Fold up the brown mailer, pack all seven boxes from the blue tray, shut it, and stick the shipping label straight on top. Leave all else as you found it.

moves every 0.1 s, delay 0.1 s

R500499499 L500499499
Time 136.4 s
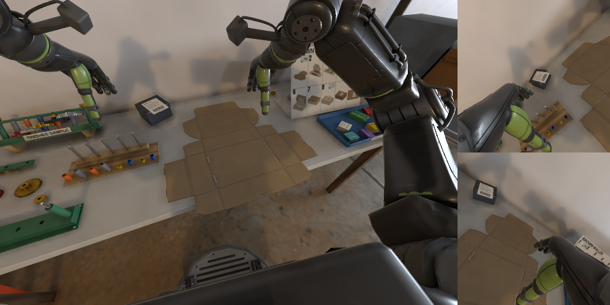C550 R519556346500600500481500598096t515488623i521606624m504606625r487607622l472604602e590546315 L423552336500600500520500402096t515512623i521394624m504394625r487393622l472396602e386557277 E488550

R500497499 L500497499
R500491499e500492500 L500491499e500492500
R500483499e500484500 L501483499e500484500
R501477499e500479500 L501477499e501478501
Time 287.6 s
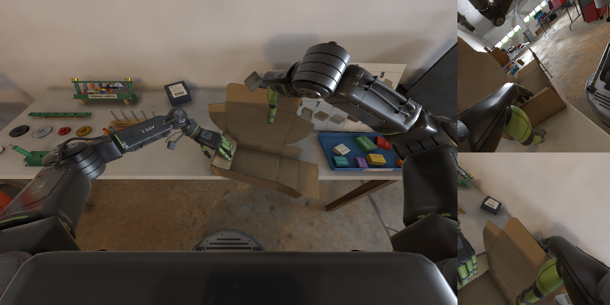C555 R528575347498598520488480597096t515488623i521606624m504606625r487607622l472603603e601561298 L487637341522597494406523526078t515491624i521398625m504398625r488403621l472395602e406581299 E500555

Lt500495500
Lt500495500
Lt500495500
Lt500495500
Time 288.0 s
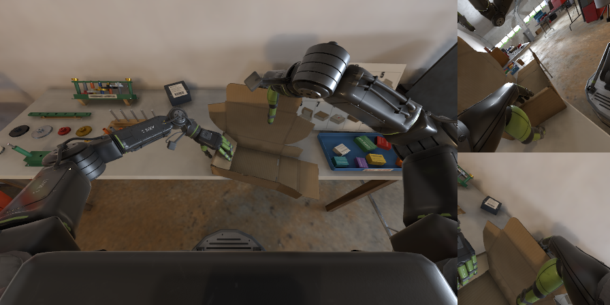C555 R528575347498598520488480597096t515488623i521606624m504606625r487607622l472603603e601561298 L487637341522597494406523526071t515485624i521398625m504398625r488403621l472395602e406581298 E500555

Lt500496500
Lt500496500
hold
Lt499497500
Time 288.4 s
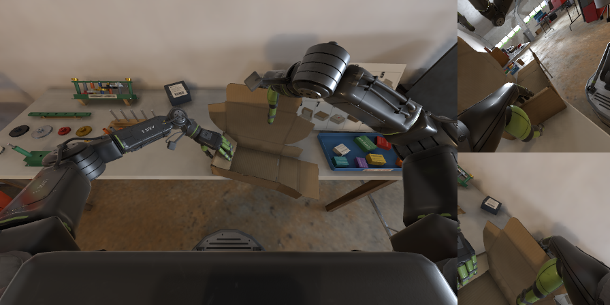C555 R528575347498598520488480597096t515488623i521606624m504606625r487607622l472603603e601561298 L487637341522597494406523526065t515479624i521398625m504398625r488403621l472395602e406581298 E500555

hold
Lt500502500r500500501
Lt501496499i500502501m500502500
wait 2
Lt500498500i500502501m500503501
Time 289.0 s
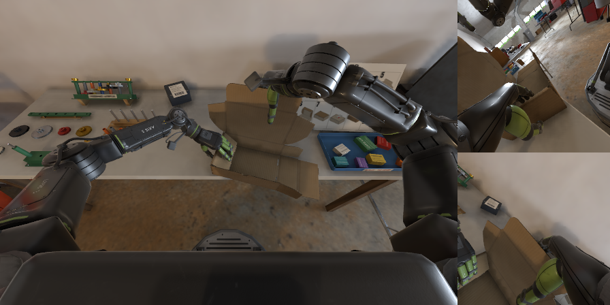C555 R528575347498598520488480597096t515488623i521606624m504606625r487607622l472603603e601561298 L487637341522597494406523526060t516474623i521399626m504399625r488402622l472395602e406581298 E500555

Lt500498500
Li500503501m500503500
hold
hold
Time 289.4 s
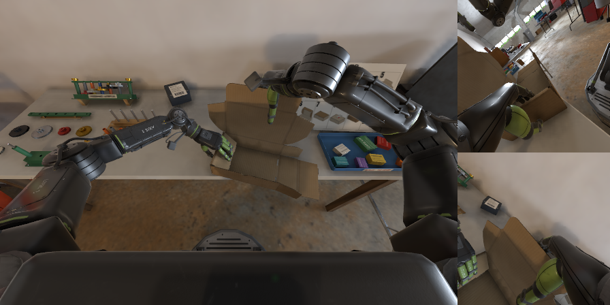C555 R528575347498598520488480597096t515488623i521606624m504606625r487607622l472603603e601561298 L487637341522597494406523526056t516472623i521401626m504401625r488403622l472395602e406581299 E500555

Lm500502500
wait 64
Li501494498m500505500r500506500l500504502
Li501496499m500513500r499514501l499511506
Lr497513501l496512506
Lt500499500r496514500l497512505
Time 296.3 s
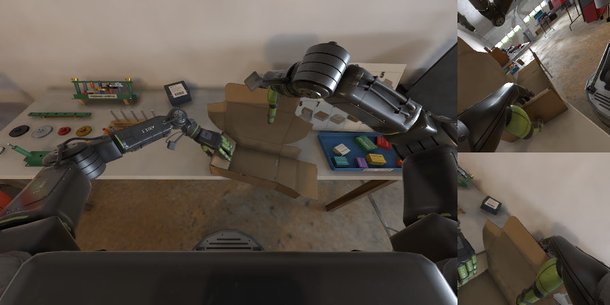C555 R528575347498598520488480597096t515488623i521606624m504606625r487607622l472603603e601561298 L487637341522597494406523526055t516473623i521398626m504406625r488408622l471400605e406581299 E500555

Lt500497500m500502500r497514499l498513504
Lr497514499l498513503
Lt500498500m500504500r498514498l499513502
Lr501513498l500513501
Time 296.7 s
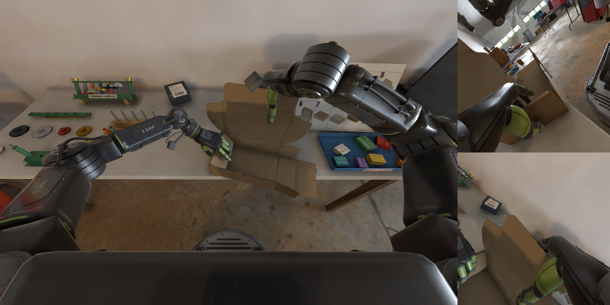C555 R528575347498598520488480597096t515488623i521606624m504606625r487607622l472603603e601561298 L487637340522597494406523526054t515474624i522397625m504413625r482421622l467420611e406581299 E500555

Lt500497499l501512500
Ri500499501 Lr502507499l503512500
hold
Lr501505499l504509499
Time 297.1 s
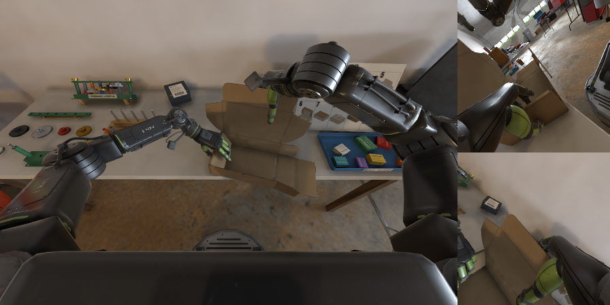C555 R528575347498598520488480597096t515488623i521606624m504606625r487607622l472603603e601561298 L487637341522597494406523526052t516474624i522397625m504417625r482428622l468433612e406581299 E500555

Ri500499500 Lr501505499l504509498
Lr500506498l504508499
Lt499495499r500506498l503505499
Ri500501500 Lt499494499l502504499
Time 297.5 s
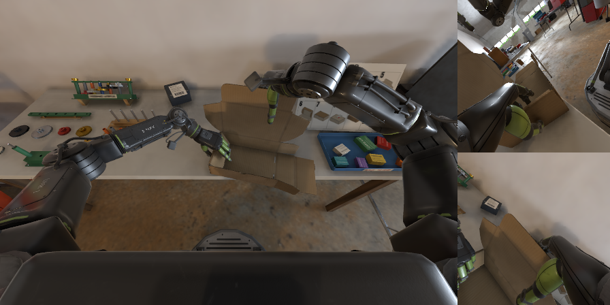C555 R528575347498598520488480597096t515488623i521605624m504606625r487607622l472603603e601561298 L487637341522597494406523526053t516475624i522397625m504417625r483433620l470438612e406581299 E500555

Lr501505499
hold
hold
hold
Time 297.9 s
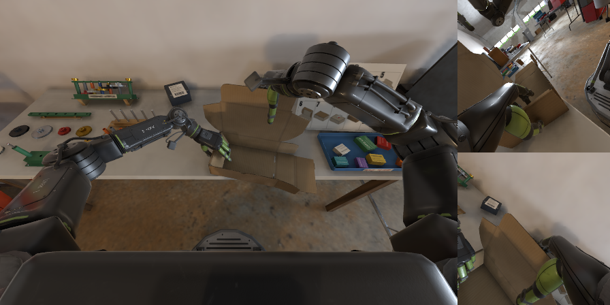C555 R528575347498598520488479597096t515488623i521607624m504606625r487607622l472603603e601561298 L487637341522597494406523526053t516475624i522397625m504417625r483436620l470439611e406581299 E500555

Ri500498500
hold
hold
Ri500501500
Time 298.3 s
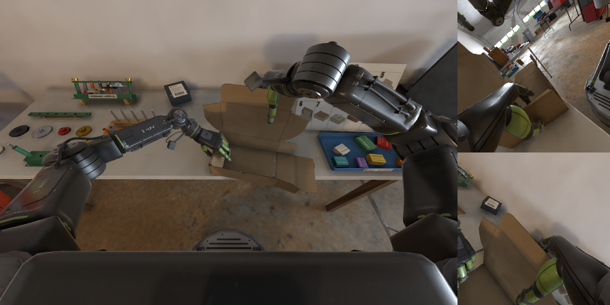C555 R528575347498598520488480597096t515488623i521605624m504606625r487607622l472603603e601561298 L487637341522597494406523526053t516475624i522397625m504417625r483436620l470439611e406581299 E500555

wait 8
Ri500499500
hold
Ri500499500
hold
Ri500501500
hold
hold
hold
hold
Ri500499500
hold
Ri500499500
hold
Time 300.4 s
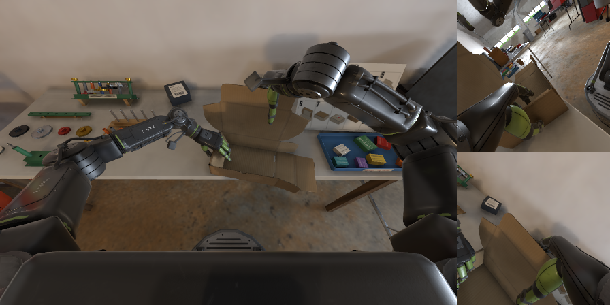C555 R528575347498598520488480597096t515488623i521605624m504606625r487607622l472603603e602561298 L487637341522597494406523526053t516475624i522397625m504417625r483436620l470439611e406581299 E500555

hold
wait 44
Li500496498m500509500r501505498l502504499
Li500507502m499506502r501507498l503505499
Li501514503m500513497r502508497l503506499
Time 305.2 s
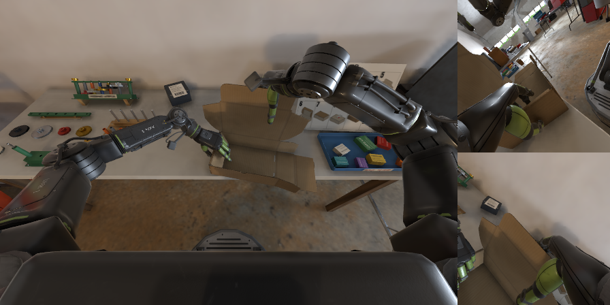C555 R528575347498598520488480597096t515488623i521605624m504606625r487607622l472603603e601561298 L487637340522597494406523526049t516475624i521399626m504423626r483438619l471441611e406581299 E500555

Li503514503m500513496
Lt499494499i502514502m500513496r501506497l502505498
Li501514501m500512495r501506498l502505498
Li499514500m501512494r501506498
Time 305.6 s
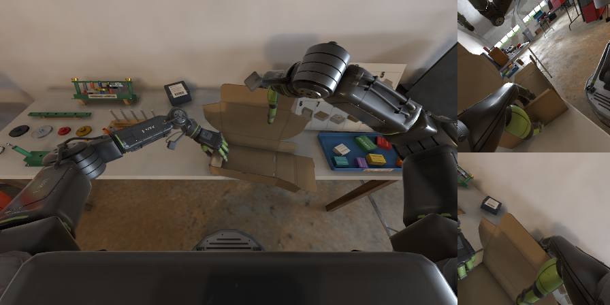C555 R528575347498598520488480597096t515488623i521606624m504606625r487607622l472603603e601561298 L487637340522597494406523526033t517475624i524416629m504437622r483442618l472444610e406581299 E500555

Lt499493499i499514500m501511494r502505498l502504499
Li499514498m501511493r502505497
Lt499492498i499514498m500511493l501502500
hold
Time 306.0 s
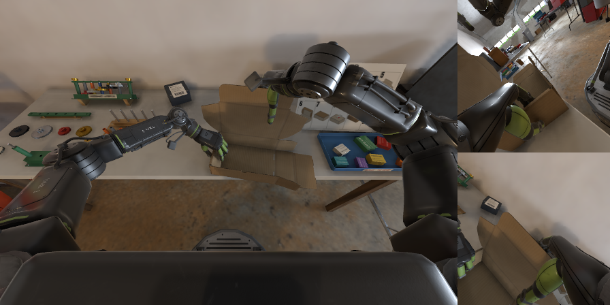C555 R528575347498598520488480597096t515488623i521606624m504606625r487607622l472603603e601561298 L487637340522597494406523526021t517476624i523437628m504443618r484445616l472447609e406581299 E500555

Ri500499500
Ri500498500 Li499509497r501505498
Ri500497501 Li498511496r502506497
Ri500495502 Li498513495r502506496
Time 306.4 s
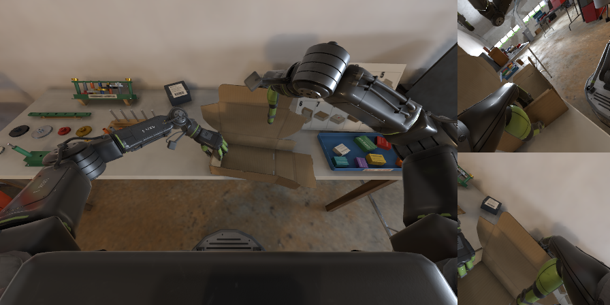C555 R528575347498598520488480597096t515488623i521604624m504606625r487607622l472603603e601561298 L487637341522597494406522526018t517478624i522443626m503445617r484447616l473448609e406581299 E500555

Ri500494502 Lt499489498i498513495m501507496r502506496
Ri500493502 Lt499488498m501506496
Ri499494501
Ri499496501
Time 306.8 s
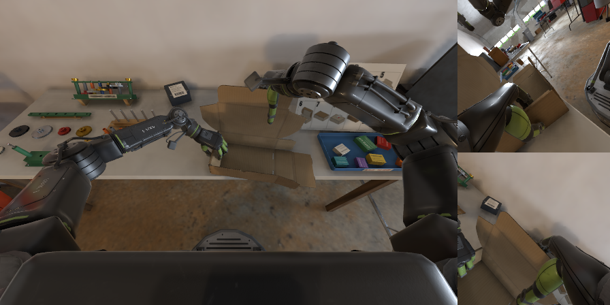C555 R528575347498598520488479597096t515488623i521597626m504606625r487607622l472603603e601561298 L487637341522597494406522526018t516479624i520445626m504447616r484449614l473448609e406581299 E500555

Ri499497501
hold
hold
Ri500499500
Ri501499500
Ri501500500
hold
Ri500501500
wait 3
Ri500501500
hold
hold
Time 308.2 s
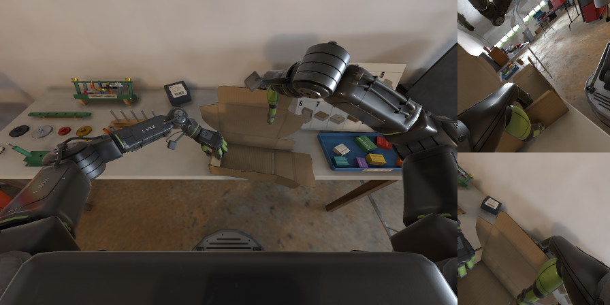C555 R528575347498598520488479597096t515488623i521598626m504606625r487607622l472603603e601561298 L487637341522597494406522526018t516479624i520445626m504447616r485449614l473448609e406581299 E500555

hold
Ri500500499
Ri500501499
Ri499500500
Ri500501500
Ri500499500
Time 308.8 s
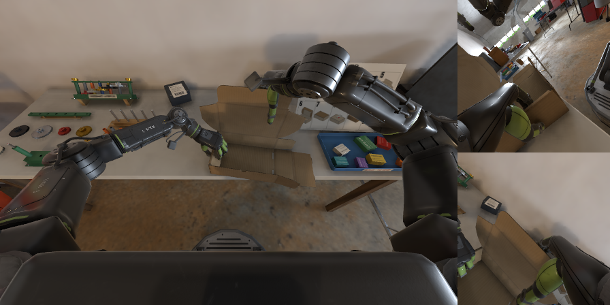C555 R528575347498598520488480597096t515488623i521598626m504606625r487607622l472603603e601561298 L487637341522597494406522526018t516479624i520445625m504447616r485449614l473448609e406581299 E500555

hold
Ri500498500
Ri500498501
Ri500498501
Ri500497501
hold
hold
Ri500499500
hold
hold
Ri500501500
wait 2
Ri500499500
Ri500499500
Lt499491500i501505498m501510493r505509493l503501498
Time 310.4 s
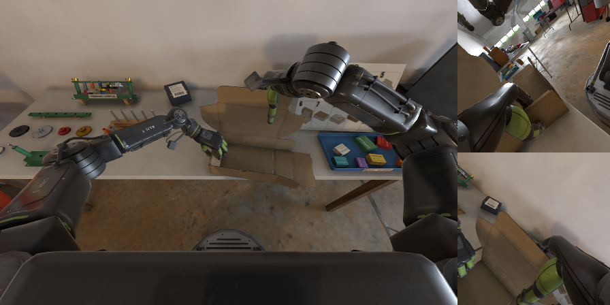C555 R528575347498598520488479597096t515488623i521596626m504606625r487607622l472603603e601561298 L487637341522597494406522526018t516479624i520445625m504447616r485449614l473448609e406581299 E500555

Lt499487500i501506497l503502498
Lt499486500r502508495l503503498
Lt498483499i500503499r499505497l502504497
Li500503499r500504498
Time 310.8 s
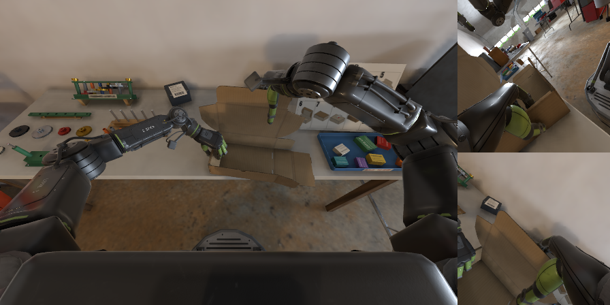C555 R528575347498598520488479597096t515488623i521596626m504606625r487607622l472603603e601561298 L488636341522597494406522526019t517482626i521448624m508448615r488452612l476451607e406580299 E500555

Lt499481498l502503498
Li500504498l502503497
hold
Ri500499500
Ll502503497
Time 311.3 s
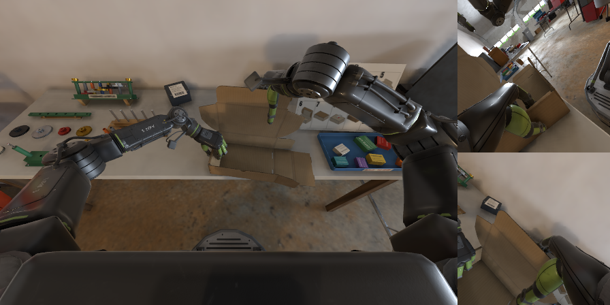C555 R528575347498598520488480597096t515488623i521596626m504606625r487607622l472603603e601561298 L487636341521598494406522526019t517482627i522447624m508448615r488452612l478455603e406580299 E500555

Li500505498l502504496
hold
Ri500499501 Ll501503498
Ri500498501 Li499505497
Ll500503499
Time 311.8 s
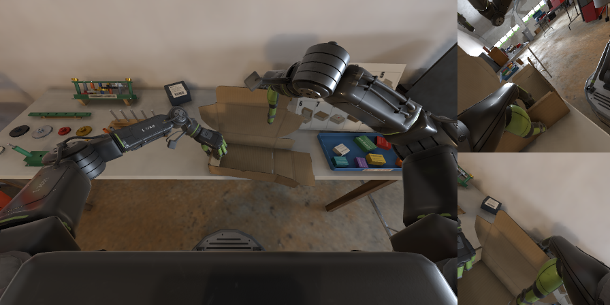C555 R528575347498598520488479597096t515488623i521596627m504606625r487607622l472603603e601561298 L487636341521598494406522526019t517482627i523448624m507449615r488453612l478455602e406580299 E500555

hold
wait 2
Ri500501500
hold
Ri500502499
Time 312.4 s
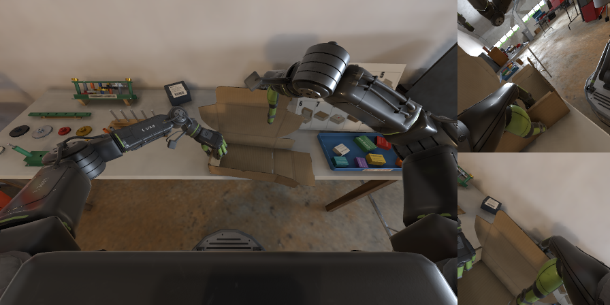C555 R528575347498598520488479597096t515488623i521596627m504606625r487607622l472603603e601561298 L487636341521598494406522527019t517482627i523448623m507449615r488453612l477456602e406580299 E500555

Ri500502499
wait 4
Ri499499500
hold
Ri500498500
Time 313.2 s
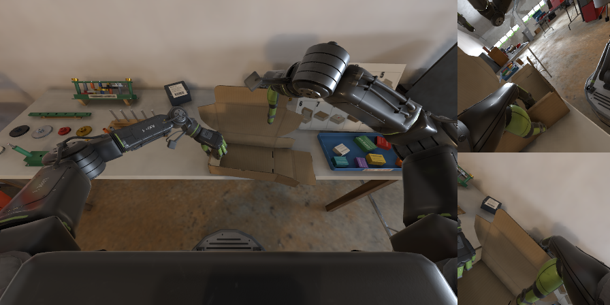C555 R528575347498598520488480597096t515488623i520597626m504606625r487607622l472603603e601561298 L487636341521598494406522526019t517482627i522448623m507449615r488453612l477456602e406580299 E500555

Ri500498501
Ri500498501
Ri500497501
hold
Ri500499500
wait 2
Ri501500500
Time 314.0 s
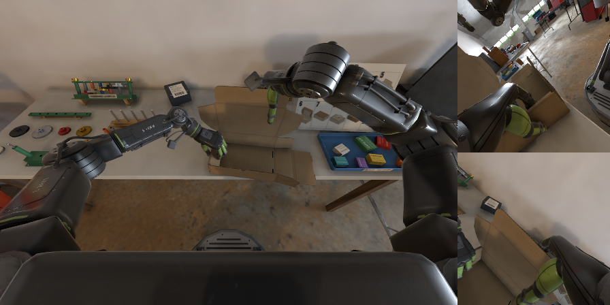C555 R528575347498598520488479597096t515488623i521596626m504606625r487607622l472603603e601561298 L487636341521598494406522526019t517482627i522448623m507449615r488453612l477456602e406580299 E500555

hold
hold
hold
hold
hold
Ri499500500
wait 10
Ri501500500
hold
hold
Ri500499500
hold
hold
hold
hold
Ri499499500
Ri499499501
Ri499499501
hold
hold
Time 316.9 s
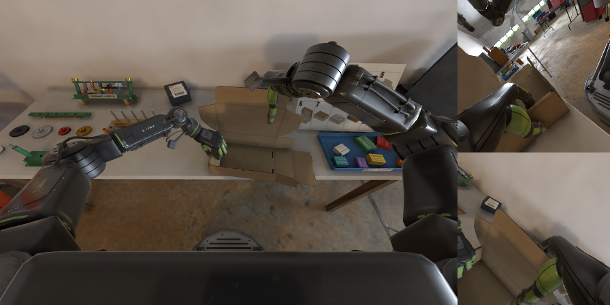C555 R528574347497598520488479597096t515488623i520595627m504606625r487607622l472603603e601561298 L487636341521598494406522527019t517482627i522448623m507449615r488453612l477456602e406580299 E500555

Ri501500500
Ri501501499
Ri501502499
hold
Ri500502500
hold
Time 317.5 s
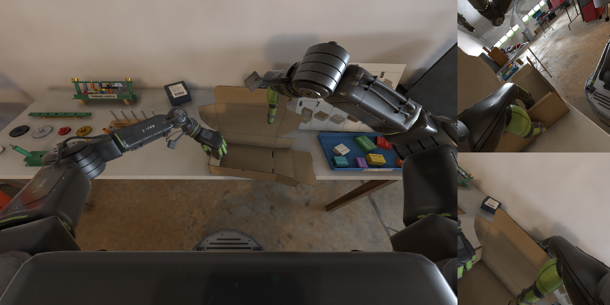C555 R528575347498598520488479597096t515488623i521599626m504606625r487607622l472603603e601561298 L487636341521598494406522526019t517482627i522448623m507449615r488453611l477456602e406580299 E500555

hold
Ri500499500
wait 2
Ri499498501
Ri499497501
Ri500499500
hold
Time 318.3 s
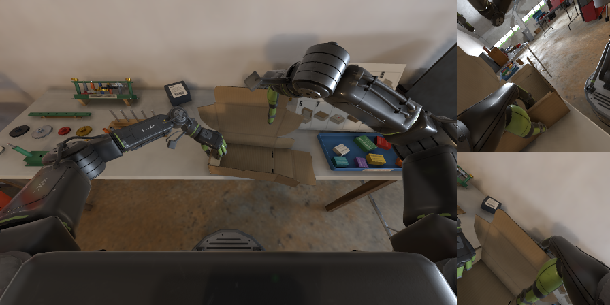C555 R528575347498598520488479597096t515488623i520598627m504606625r487607622l472603603e601561298 L487636341521598494406522526019t517482627i522448623m507449615r488453611l477456602e406580299 E500555

Ri500502499
Ri500501500
Ri500499500
hold
Ri500499500
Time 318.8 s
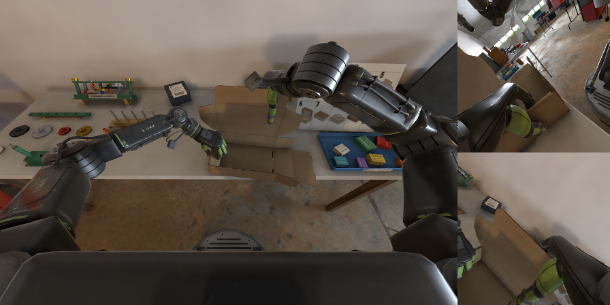C555 R528575347498598520488480597096t515488623i521598626m504606625r487607622l472603603e601561298 L487636341521598494406522526019t517482627i522448623m507449615r488453611l477456602e406580299 E500555

Ri500501500
hold
Ri500499500
hold
hold
Ri500499500
hold
Ri500498501
Ri500498501
Ri500497501
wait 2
Ri501500500
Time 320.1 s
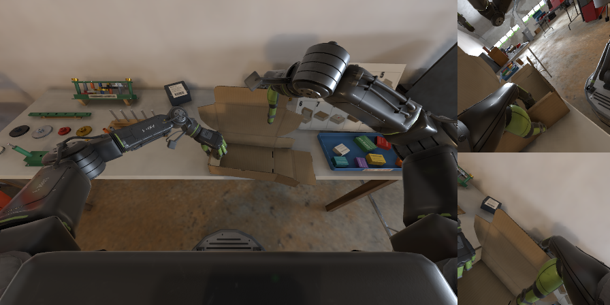C555 R528575347498598520488479597096t515488623i521597627m504606625r487607622l472603603e601561298 L487636341521598494406522526019t517482627i522448623m507449615r488453611l477456602e406580299 E500555

hold
Ri500501500
hold
hold
hold
Ri500501499
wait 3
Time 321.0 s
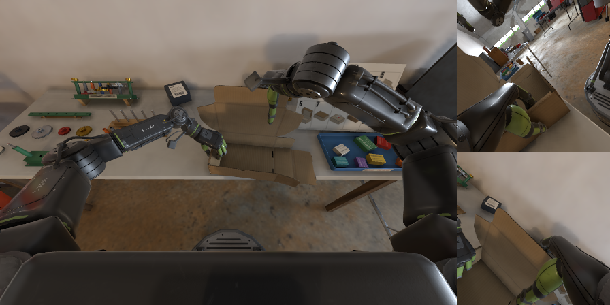C555 R528575347498598520488480597096t515488623i521598626m504606625r487607622l472603603e601561298 L487636341521598494406522526019t517482627i522448623m507449615r488453611l477456602e406580299 E500555

hold
Ri500499501
Ri500498501
Ri500497501
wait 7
Ri499500500
hold
R500498499
R500488500
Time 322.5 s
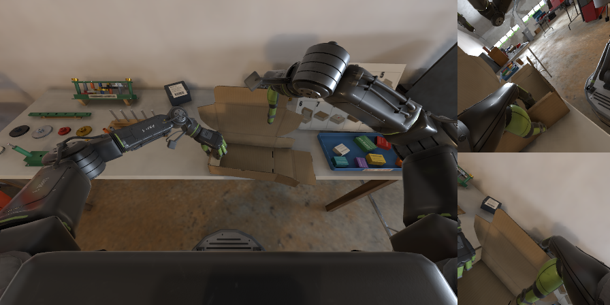C555 R528575347498598520488480597096t515488623i520597626m504606625r487607622l472603603e601561298 L487636341521598494406522526019t517482627i522448623m507449615r488453611l477456602e406580299 E500555

R500475502i501500500
R496471493499501500500i501501500
R493475480497502500500i501506499e492477508
R489490470496503500500i500506498e496472505
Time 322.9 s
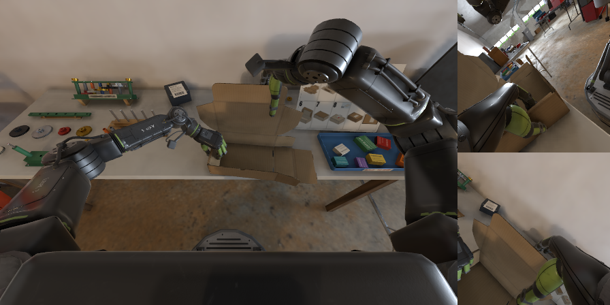C555 R527567346498598520489480597096t515488623i521597626m504606625r487607622l472603603e599557300 L487636341521598494406522526019t517483627i522448623m507449615r488454611l477457602e406580299 E500555

R488508467495504499500i500506498e497471502
R489526472495505499500e498484502
R490537480496504500500e495502503
R492543486496504500500e494517504 Lr501504497e500504499
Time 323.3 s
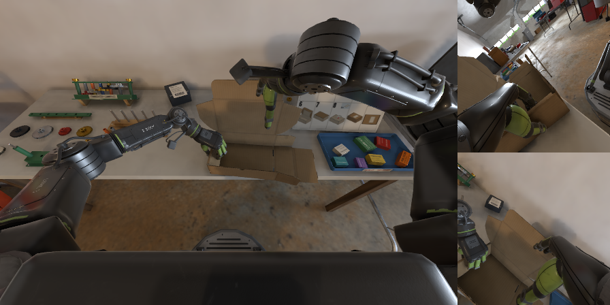C555 R522572333499599513496487599096t515488623i521603625m504606625r487607622l472603603e597548302 L487637341521598494406522526019t517483627i522448623m507449614r488454611l477457601e406581299 E500555

R493542490497504500500 Lr501505496
R493542492498503500500 Lr501506495
R493544491497503500500 Li500505497
R493544490497503500500 Ll501502498
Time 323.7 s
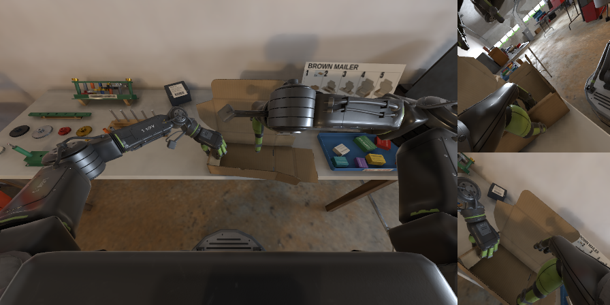C555 R519591328500600509501491600096t515488623i521603625m504606625r487607622l472603603e594559304 L487636341521598494406522526018t517483627i522449623m507450614r488454610l478458601e406580299 E500555

R493545491498503500500e491525500
R494545491499503500500e493524498
R495545491499502500500e495525496
R497545491e497525494
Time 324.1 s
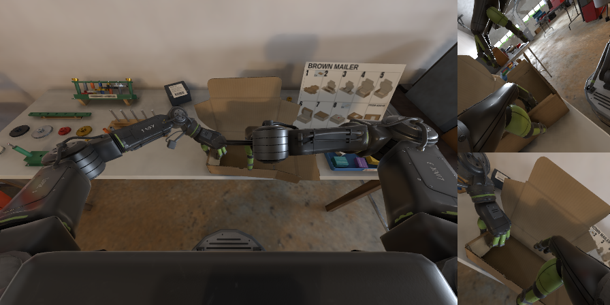C555 R516611324500600505505495600096t515488623i521603625m504606625r487607622l472603603e591570303 L487637341521598494406522526018t517484627i523450622m507451613r488455610l478459600e407580299 E500555

R498545492e498525493
R498542492e498523492
R499539493e498521492
R499532494e498516493
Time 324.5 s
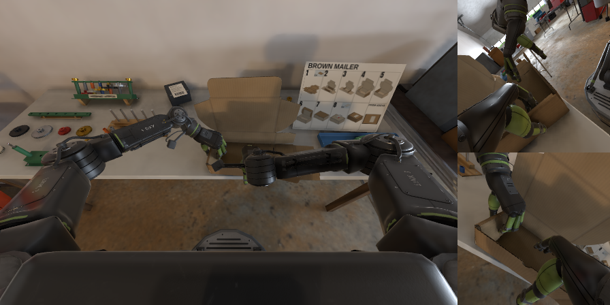C555 R515630321501600505506495600096t515488623i521603625m504606625r487607622l472603603e590580300 L487636341521598495406522526018t517484627i523450622m507451613r488455610l478459600e406580299 E500555

R500524495
R500519498e500513492
R501519499e500514492
R501517499
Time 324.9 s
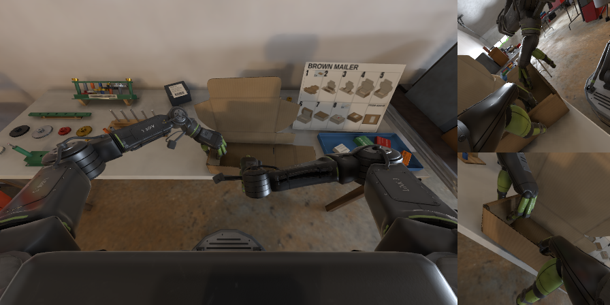C555 R515641320500600505506495600096t515488623i521604625m504607625r487607622l472603603e590586297 L487636341521598495406522526018t517484627i523450622m507451614r488455610l478458600e407580299 E500555

R500515499
R500509499 Li499505497
hold
R501507499m501498502
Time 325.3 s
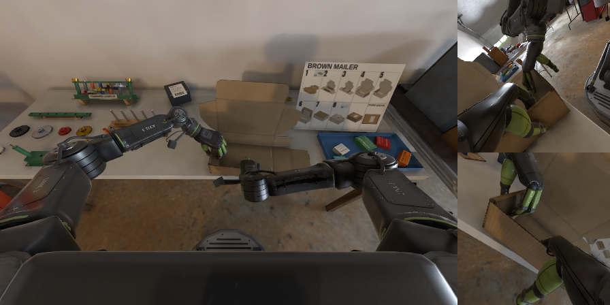C555 R515645320500600508506492600096t515488623i521604625m503607624r487607622l472603603e589587296 L487636342521598495406522526019t517484627i524449622m507451614r488455610l478458600e407580300 E500555

Ri501503499m501498503 Lt498480497l501501499
hold
hold
Ri500501500
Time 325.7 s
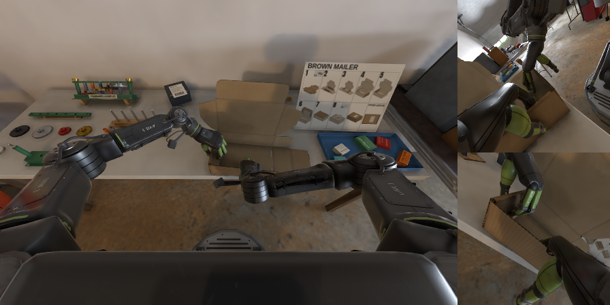C555 R515644320500600509506491599096t515488623i521606624m503607625r487607622l472603603e589588296 L488636341521598495406522526019t517484627i524449621m507451614r488455610l478458600e407580300 E500555

hold
Ri500499500
hold
Rm502498502
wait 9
Rm502498502
hold
hold
hold
L499501499
L498499499
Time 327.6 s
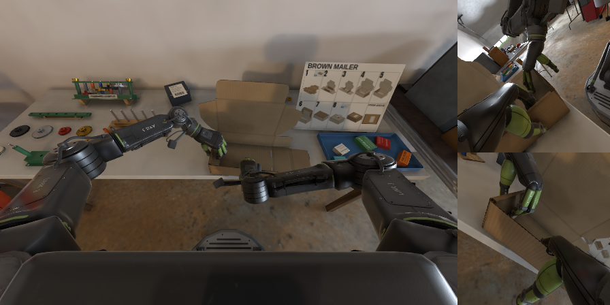C555 R515644320501600509506491599096t515488623i521605624m504606625r487607622l472603603e589588296 L487636341521598495406522526019t517484627i524449621m507451614r488455610l478458600e407580300 E500555

L498498499
L498496499
Rm501497502 L499495499l501502498
Rm500496502 L499494500
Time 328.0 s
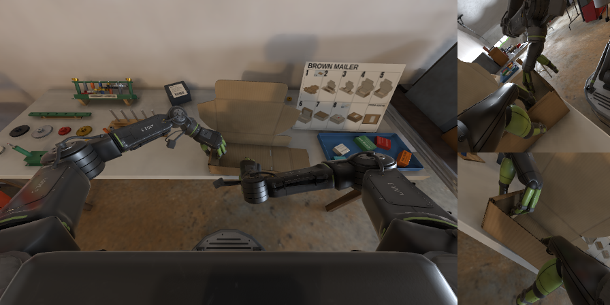C555 R515644320500600509506491599096t515488623i521605624m505608625r487607622l472603603e589588296 L487636341521598494406522526018t517484627i524449621m507451614r488456609l478459600e406580299 E500555

L500494500i499505497l502502498
L500494500
Rm499495502 Ll502502498
Rm499494502
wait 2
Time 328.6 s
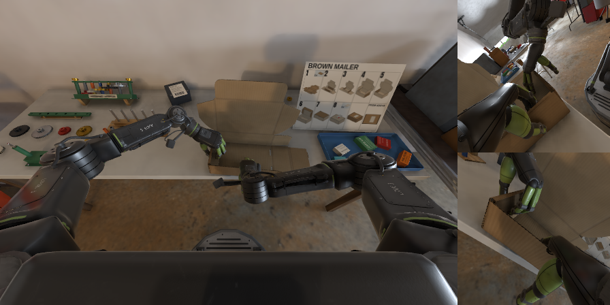C555 R514644320500600509506491599096t515488623i521605624m505608625r487607622l472603603e589587296 L487635341522597494406523526018t517485627i525450621m506452613r488457609l479460599e406580299 E500555

Rm499493502
hold
hold
Rm499492502
hold
hold
Rm499491502
hold
hold
Rm498491503
hold
Rm498490503
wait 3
Rm499489502
hold
hold
Rm499489503
hold
Rm499488503
hold
hold
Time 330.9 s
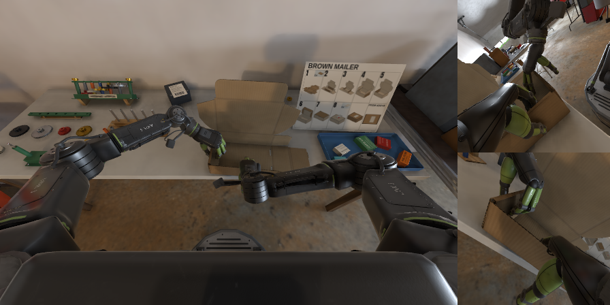C555 R514644321500600510505490599096t515488623i521605624m504607625r487607622l472603603e589587296 L487635341522597494406523526018t517485627i525450621m506452613r488457609l479460599e406580299 E500555

hold
hold
hold
hold
Rm499487502
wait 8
L496499501501497502500t499485498i499503498m499504497r501502498l501501499
L493503502501494504500t500496500i500501500m500501500r500501499
L493506503501493506500t500502500i500499500m500499500r500499500l499499500
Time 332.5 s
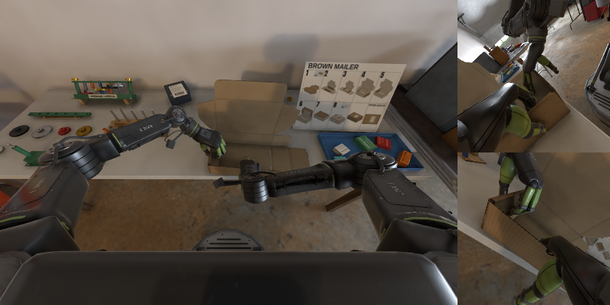C555 R514644321500600509505491599096t515488623i521605624m505607625r487607622l472603603e589587296 L486635341520598495405521523019t517484627i525450621m507451613r488456609l479459599e405579299 E500555

L493511504501493508500t500504499i501497500m501497500r499498500l498499500
L493515506501493509500t500506499i501494501m501494502r499496501l497497501
Rm497486503 L493517506501493509500t499503498i501484503m501482508r497485506l493477508
L492515505500494509500t499496499i497480504m500482509r499482509l495471508
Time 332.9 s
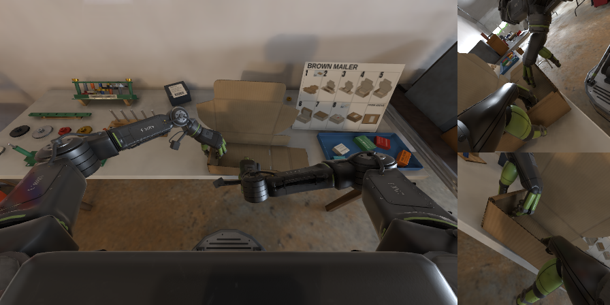C555 R514644321500600509505491599096t515488623i521605624m505607625r487607622l472603603e589587296 L485638344509600500402509515032t517489626i527441622m508443617r485446612l476449603e405577300 E500555

L494511503500496507500t498492499i495485503m497487507r501480509l497473505
L497505501500498504500t499492499i496494501r502482506l500488501
Rm498487502 L500501500500499502500t499494499i498500500m499498502r505485503l500498501
Lm499499502r502498501
